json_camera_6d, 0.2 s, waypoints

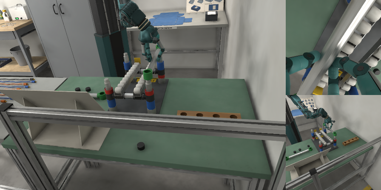R 40 -178 1070, 12 83 54, -97 -3 25, 15, tips 0 -35 152, 6 3 153, -5 3 151. Base. Camera 664, -11 -83 -54
{"arm": {"position": [0.040, -0.178, 1.070], "rotation": [-0.228, 0.555, -0.800, -0.967, -0.031, 0.254], "gripper": 0.015, "thumb": [0.000, -0.035, 0.152], "index": [0.006, 0.003, 0.153], "middle": [-0.005, 0.003, 0.151]}, "base": [0.000, 0.000, 0.000]}

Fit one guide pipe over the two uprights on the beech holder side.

{"arm": {"position": [0.039, -0.177, 1.071], "rotation": [-0.227, 0.553, -0.802, -0.967, -0.029, 0.253], "gripper": 0.018, "thumb": [0.000, -0.016, 0.146], "index": [-0.018, -0.010, 0.135], "middle": [0.014, -0.007, 0.137]}, "base": [0.000, 0.000, -0.001]}
